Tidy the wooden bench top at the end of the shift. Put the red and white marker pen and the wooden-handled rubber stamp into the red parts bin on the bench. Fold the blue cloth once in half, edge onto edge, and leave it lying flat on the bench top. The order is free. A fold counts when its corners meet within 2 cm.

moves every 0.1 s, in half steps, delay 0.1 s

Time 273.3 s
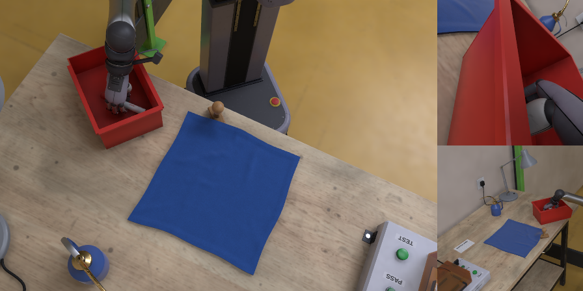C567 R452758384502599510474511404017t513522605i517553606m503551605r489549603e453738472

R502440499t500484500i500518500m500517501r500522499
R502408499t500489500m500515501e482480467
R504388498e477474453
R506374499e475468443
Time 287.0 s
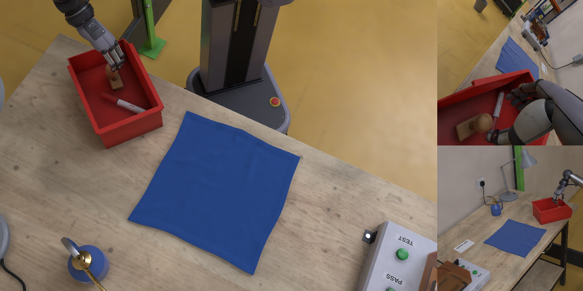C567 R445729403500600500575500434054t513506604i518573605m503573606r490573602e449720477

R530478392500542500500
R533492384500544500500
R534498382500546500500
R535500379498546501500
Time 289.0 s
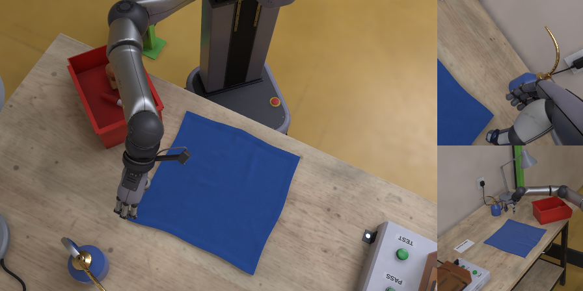C567 R469741314501600501461501408054t513506604i518573605m503573606r490573602e460705409

hold
R501498502498500501500
hold
hold
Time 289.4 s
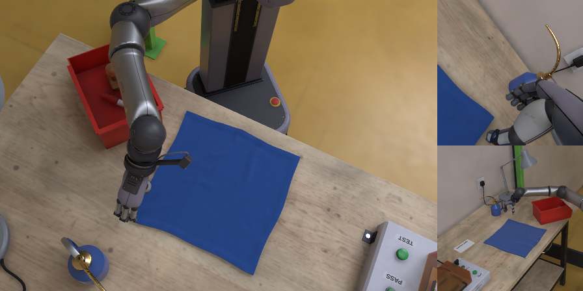C567 R468741314500600500459500409054t513506604i518573605m503573606r490573602e461705409

R501522502t500505500i500495500m500495500r500495500
R501546502
R500564500t500503500i500499500m500499499
R500566500t500509499i500496499m500498499
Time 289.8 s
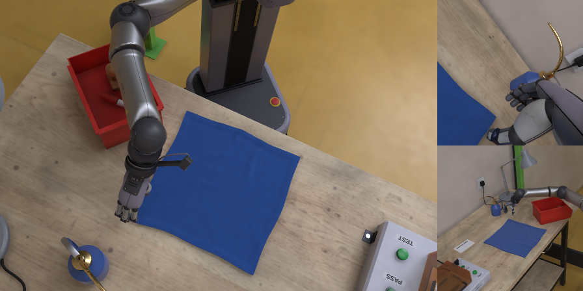C567 R468745314500600500459500409047t513509604i518569605m503569606r490570602e461705409

R498556501t500502500i500498500
R501542502t500507500i500495500m500496500
R501530502t500497500i500501500m500500501
R501524502t500497500m500501500
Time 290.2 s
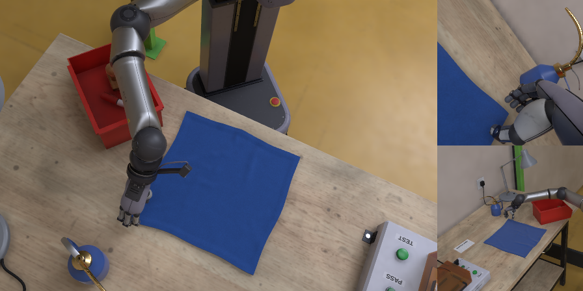C567 R468755313500600500459500409040t513514604i518566605m503567605r490568602e461707409

R501524502m500501500
R501524502
hold
hold
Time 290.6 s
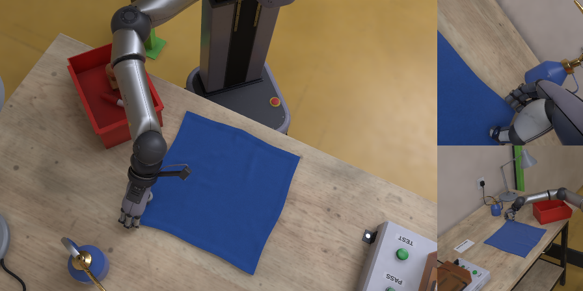C567 R468759313500600500459500409043t513512604i518568605m503568605r490568602e461708409

hold
hold
Rt500505500i500495500m500495500r500495500
hold
Rr500495500
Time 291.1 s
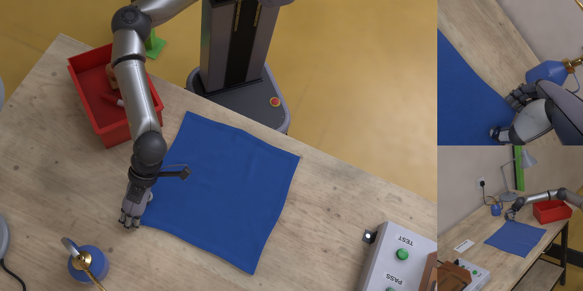C567 R468760313500600500459500409042t513512604i518567605m503567605r490567602e461708409

Rt500505500i500496500m500496500r500495500
Ri500496500m500496500
Ri500496500m500496500r500495500
Rt500504500i500496500m500496500r500496500
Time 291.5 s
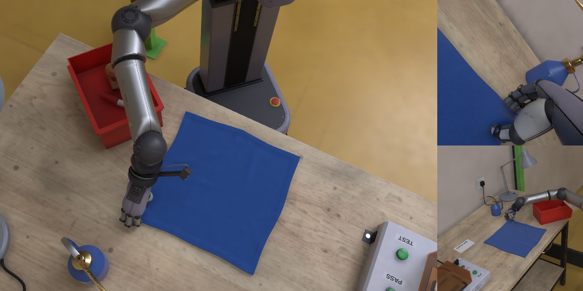C567 R468760314500600500459500409033t512515604i518561605m503561605r490561602e461708409

Rt500505500i500496500m500496500r500496500
Ri500496500m500496500r500496500
Rt500505500i500496500m500496500r500496500
Rt500506500i500496501m500496501r500496500
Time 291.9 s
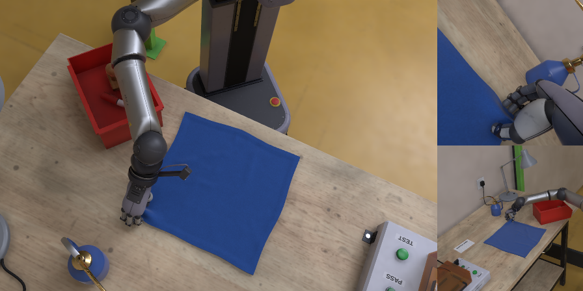C567 R468760314500600500459500409027t512517605i518556605m503557605r490556602e461708409

Ri500496501m500496501r500496500
R502506499t500506500i500495500m500496501r500496500
Rt500507500i500493500m500495500r500496500
Rt500507500i500493500m500495500r500496500
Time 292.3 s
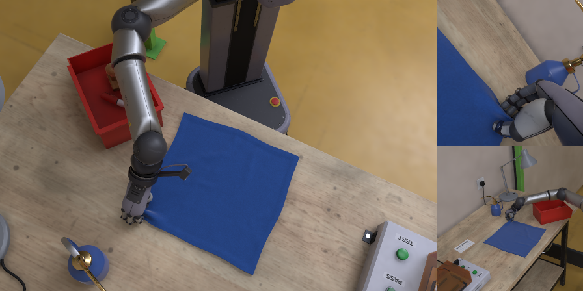C567 R468760314500600500459500409018t512521605i518552606m503552605r490551602e461708409

Rt501507500i500493500m500495500r500495500
R501498502t501508499i500492499m500495500r500495500
R502482504t501509499i500492498m500495500r500495500
R504466509t500509499m500495500r500495500
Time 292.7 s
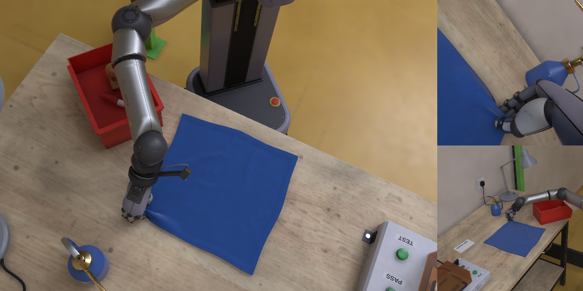C567 R468759314500600500459500409007t512526605i518544606m503546605r490545602e461708409

R508454516t500503499m500494499r500495500
R514448529t500505499i499497499m500497499r500496500
R519444540t501514496i498492497m500496498r500497500
R522446550t502522493i498488495m501495497
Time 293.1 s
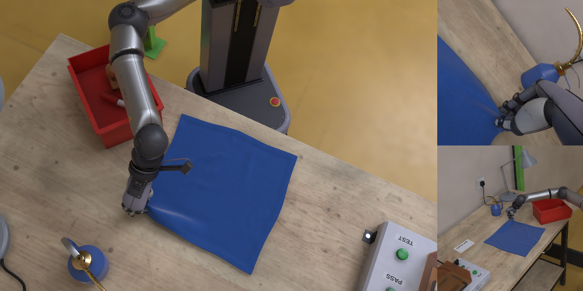C567 R469753316500600500459500409003t512527605i519542606m503542606r489540602e459707411

R522448551t503527489i498485493m501493496
R519460544
R513476527
hold
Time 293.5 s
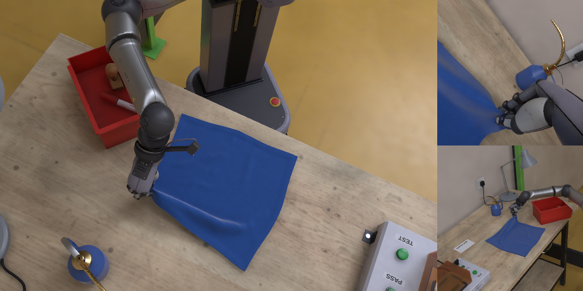C567 R473745324500600499459499409000t513530605i518542606m503542606r489538602e455705416

R504496503i498484493
hold
hold
hold
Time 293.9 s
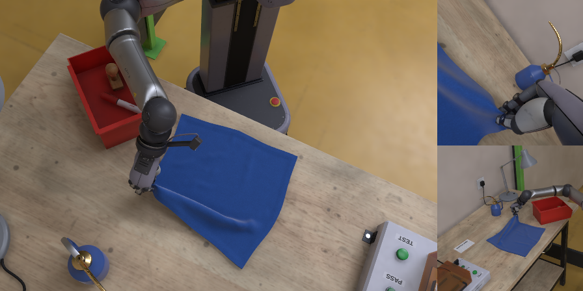C567 R473744325500600500459500409000t512530605i518542605m503542606r489538602e455705417

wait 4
R511486528502500504500
R521474552504500509500
R529466579506500513500
R533468593508500516500
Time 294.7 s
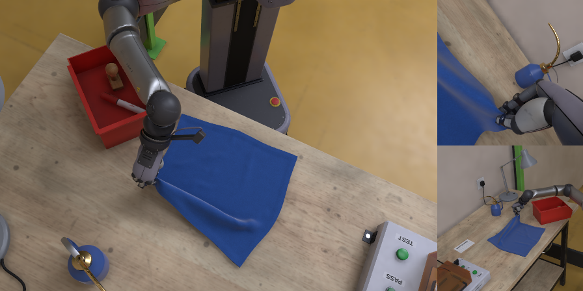C567 R475742330497600501459500409000t512530605i518542605m503542606r489538602e453705419

R535484601509500518500
R536502603509500518500
R534522599508500516500
R533534591507500514500
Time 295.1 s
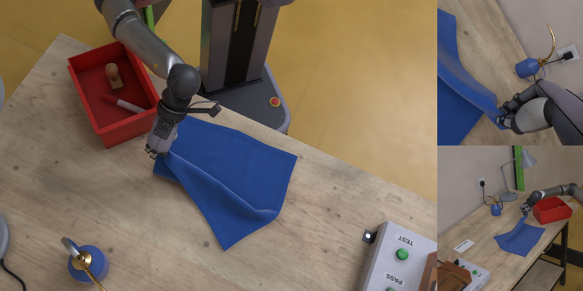C567 R480740347487599505460499409000t512530605i518542605m503542606r489538602e450705425

R527540574507500510500
R521542557505502506500
R518542542
R515544535
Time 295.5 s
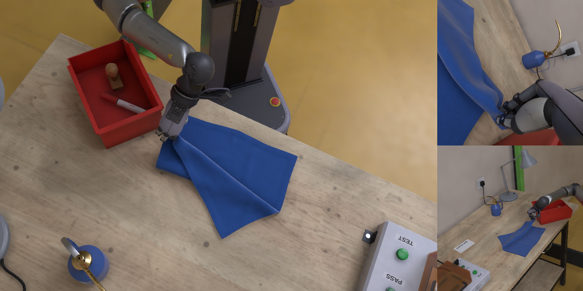C567 R484746359481598508459500409000t512530605i518542605m503542606r489538602e448706430

R516544532
R514542529
R510528520
R505514511
